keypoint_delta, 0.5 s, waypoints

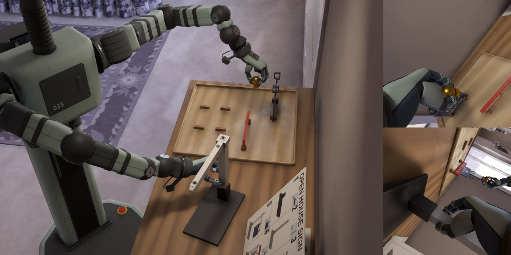R 41 1083 1015, 81 42 -41, 45 0 89, 19, tips 13 23 104, 20 55 106, 5 55 105, -9 35 47. L 180 962 1371, 0 100 0, -96 0 26, 16, tips 12 -24 104, 20 -52 105, 5 -54 105, -8 -36 47. Base. Camera 1918, -3 65 76, 100 5 0

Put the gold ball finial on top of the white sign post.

R500500499506500513493500486t501516495i499490497m500491497r500500500 L528434388514500496487500505t501486496i498507497m500509497r500500500 B500500500
